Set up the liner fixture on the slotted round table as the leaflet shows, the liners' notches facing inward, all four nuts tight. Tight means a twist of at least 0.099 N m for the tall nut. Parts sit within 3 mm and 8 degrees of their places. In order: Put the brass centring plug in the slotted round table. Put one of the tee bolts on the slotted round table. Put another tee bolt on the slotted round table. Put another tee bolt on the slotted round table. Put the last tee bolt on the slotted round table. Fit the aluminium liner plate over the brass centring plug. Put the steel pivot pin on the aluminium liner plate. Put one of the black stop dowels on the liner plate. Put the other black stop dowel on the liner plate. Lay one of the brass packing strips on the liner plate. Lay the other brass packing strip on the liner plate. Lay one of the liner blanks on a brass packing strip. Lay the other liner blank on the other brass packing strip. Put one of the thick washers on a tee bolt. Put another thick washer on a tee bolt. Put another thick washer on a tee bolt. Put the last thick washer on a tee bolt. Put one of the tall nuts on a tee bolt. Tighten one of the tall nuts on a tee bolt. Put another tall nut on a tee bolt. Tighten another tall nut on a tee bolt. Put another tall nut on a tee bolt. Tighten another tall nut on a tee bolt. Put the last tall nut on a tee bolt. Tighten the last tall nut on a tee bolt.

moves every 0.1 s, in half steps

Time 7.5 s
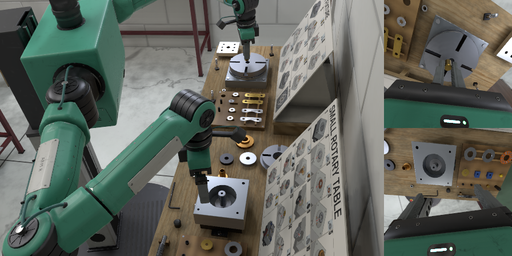C542 R482679400500600500504500400110e413642341 L526702568500600500496500600015e467645639

L509518515
L501512507
hold
L497498501
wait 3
L497500501
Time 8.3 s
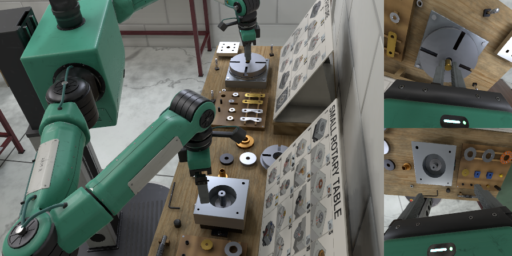C542 R482679400500600500504500400110e413642341 L527705569500600500496500600015e466646640

L497502503
L494504504
L497506503
L497508501
L497508501
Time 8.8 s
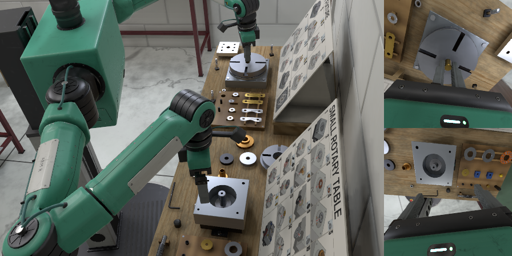C542 R482679400500600500504500400110e413642341 L526706569500600500496500600015e466647640

L497508501
L497506503
L497506503
L497508501
L497508501
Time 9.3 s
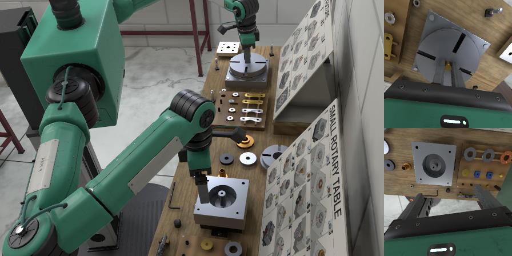C542 R482679400500600500504500400110e413642341 L526709569500600500496500600015e466648640

hold
hold
hold
L497498501500500500515
L497498501500500500511
hold
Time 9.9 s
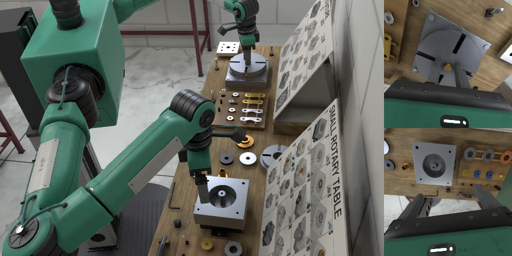C542 R482679400500600500504500400110e413642341 L526709569500600500496500600029e466648640

hold
L497490501
L497474501
L491464507e496482505
L476466516498500499505e482482516
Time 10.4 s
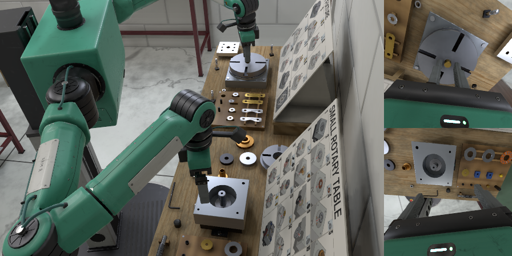C542 R482679400500600500504500400110e413642341 L526706569500600500496500600026e465646641

L452478530e462488534
L428494545
L414508554499502502500
L411514555
R499498502 L420520549
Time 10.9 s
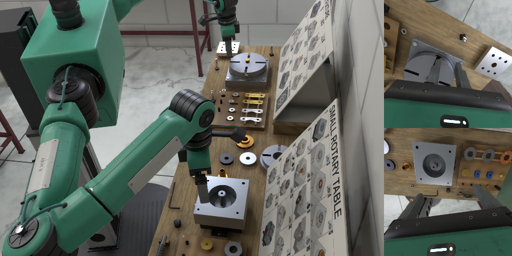C542 R482678400500600500504500400110e413642341 L507704580500600499497501600031e448645653

L435526540
L456526527500500500503
L476522516
L490514509
L497504503500500500494
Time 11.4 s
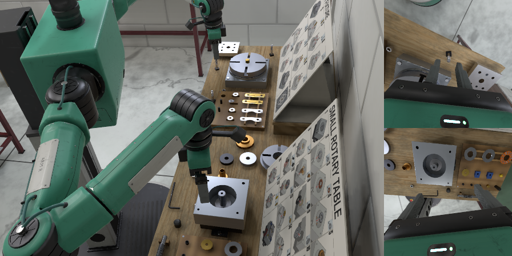C542 R482678400500600500504500400110e413642341 L497710587500600499497501600034e437647658

hold
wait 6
L498500499
hold
hold
hold
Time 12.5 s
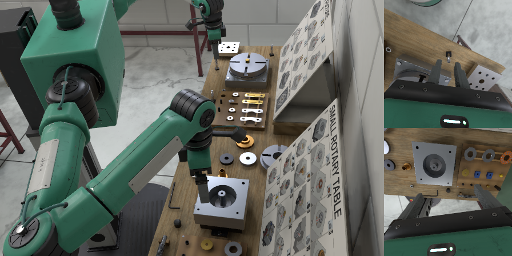C542 R482678400500600500504500400110e413642341 L497710587500600499497501600028e437647658

L497514501
L495528502
L495538502
L498538499500500500500
L500530500
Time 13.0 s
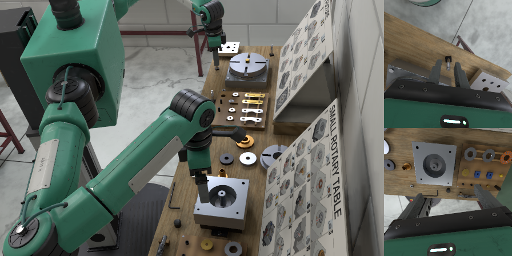C542 R482678400500600500504500400110e413642341 L497719587500600500497500600028e437650658

L499520502
hold
hold
hold
L498498499500500500472
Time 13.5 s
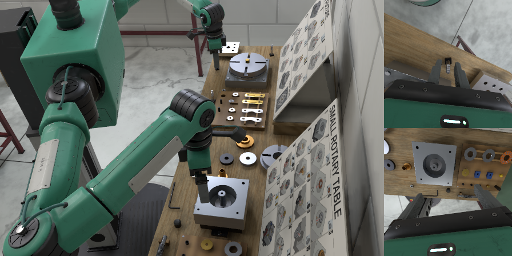C542 R482678400500600500504500400110e413642341 L497720587500600499497501600028e438650658

hold
hold
hold
hold
hold
L501484498500502500500e504488500
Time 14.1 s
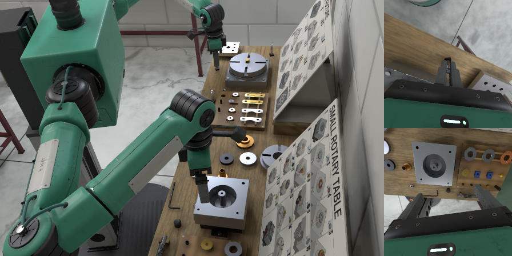C542 R482678400500600500504500400110e413642341 L497720587500600499497501600007e438650658

L502468494500506500500
L507456488500518500500
L513454484500528500500
L518452479500532500500
L518456473500534500500
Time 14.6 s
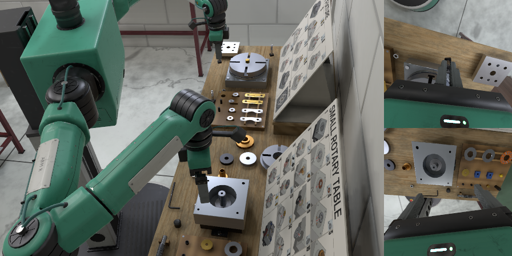C542 R482679400500600500504500400110e413642341 L500709583500600499518501598007e442647656

L517458470500534500500
L518460468500534500500
L517468470500530500500
L516480472500524500500
R497498501 L510502481500514500500
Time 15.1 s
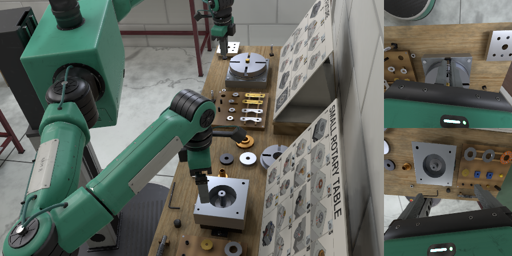C542 R482679400500600500504500400110e413642341 L505701575499600500544501590007e451644651

L504520491
L499526497
L499520502
L499510502
hold
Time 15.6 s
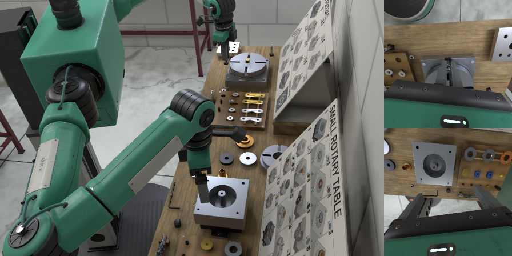C542 R482678400500600500504500400110e413642341 L506706574499600500544501590007e452646650

hold
hold
L503500499499502497500
L508500497
L508500497e509492495
Le506494496
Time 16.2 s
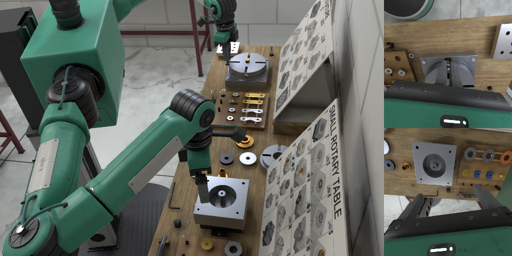C542 R482679400500600500504500400110e413642341 L507707573500600499545501589007e453646650

L502500501
hold
L502502501
hold
L501502498
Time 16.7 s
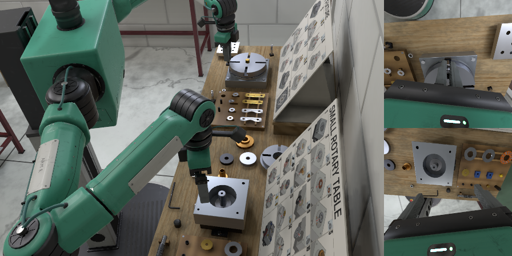C542 R482678400500600500504500400110e413642341 L508707574500600499545500589007e454646649

L498502499
L496504500
L497506501
hold
hold
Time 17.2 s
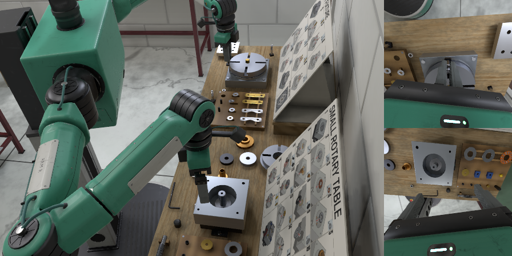C542 R482678400500600500504500400110e413642341 L508707573501600499545500589007e454646649

L500504500
L500502500
L500500500
hold
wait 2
L505500498
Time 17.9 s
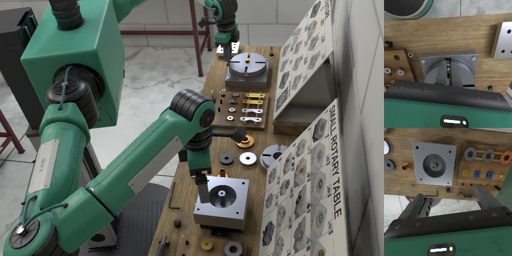C542 R482678400500600500504500400110e413643341 L508707573500600499545500589007e454646649

L512498497499500502500
L522498494
L530498491
L529498493
L524498495
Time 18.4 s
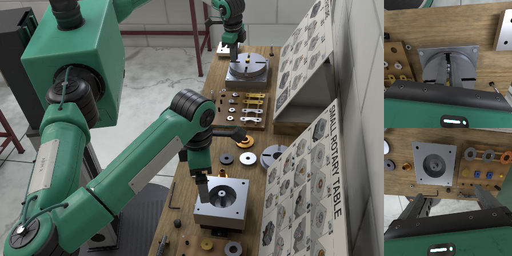C542 R482678400500600500504500400110e413642341 L515707572499600499545501589007e459646646

L517498496
L512498498
L506498501
L502498501
L500498500
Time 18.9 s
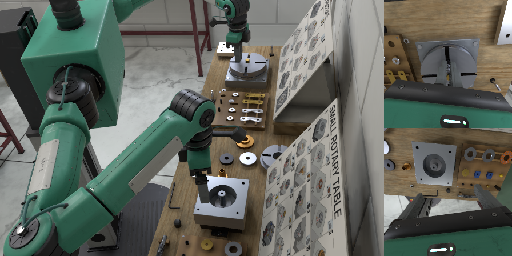C542 R482678400500600500504500400110e413642341 L518707571500600499545501589007e460647645

hold
hold
L497500501500500500515
L497500501500500500512
hold
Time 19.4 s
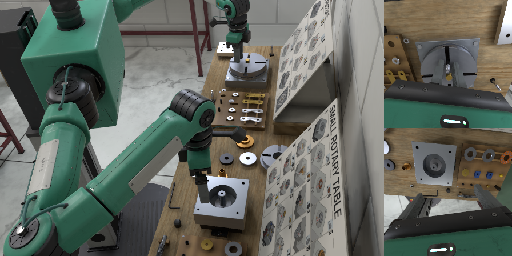C542 R482678400500600500504500400110e413642341 L518707571499600499545501589019e461647644

hold
L497496501
L497482501
L499466502
L499452502
L504446506500496500509
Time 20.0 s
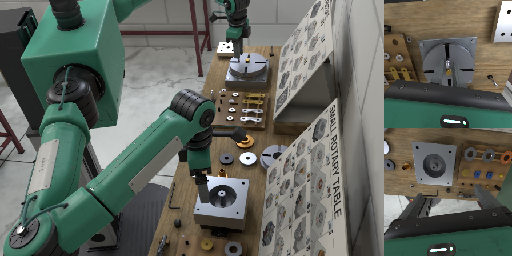C542 R482678400500600500504500400110e413642341 L518703571499600499545501589019e460644645

L527462524500480500500
L549486543500464500500e503490497
L566506559500448500500e507498494
L576516565503438499500e510502491
L579522569503432499500
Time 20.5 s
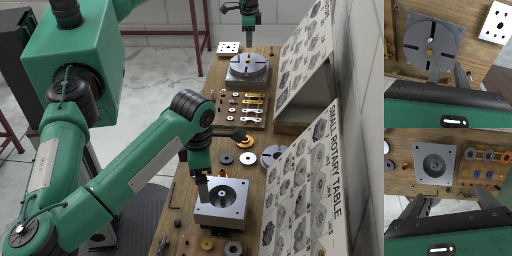C542 R482679400500600500504500400110e413642341 L530698581499600499516501599028e461643644

L580522567501432498500
L576524567501434498500
L569526567501436498500
L556528552501450498500
L542530535501466498500
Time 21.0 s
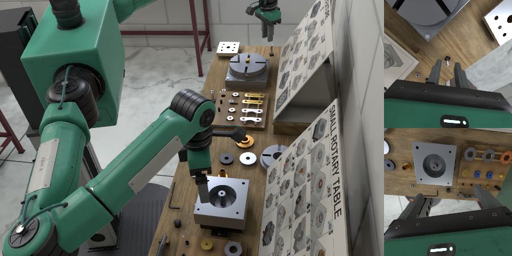C542 R482678400500600500504500400110e413642341 L551705600499600500454500589028e466646640

L525526517501482498500
L513518506
L504510502
L499504502500500500500
hold
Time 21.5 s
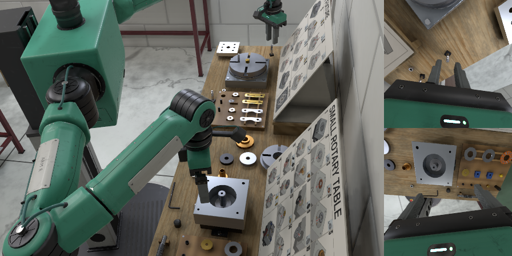C542 R482678400500600500504500400110e413642341 L555710603500600500447500585028e468648638

L498498499
hold
hold
L496514498
L494530498
L496540500
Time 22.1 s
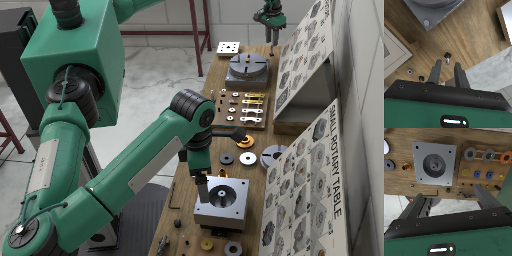C542 R482678400500600500504500400110e413642341 L554712602500600500447500585028e468649637

L499538502
L499530502
L497518501
L497508501
hold
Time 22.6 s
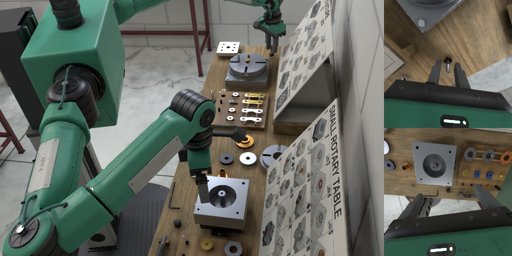C542 R482678400500600500504500400110e413642341 L554720602500600500447500585028e469652637

hold
L497498501500500500472
hold
hold
hold
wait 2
